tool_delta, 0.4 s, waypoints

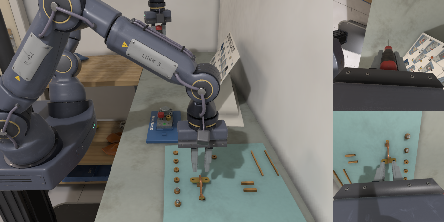R 70 421 490, 0 100 0, -100 0 2, 18. L -43 249 1147, 1 100 0, 96 -1 26, 29. Base. Camera 1350, -2 47 88, 100 4 0

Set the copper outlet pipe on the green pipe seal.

R499501533500500500491 L500500500500500500472 B500500500
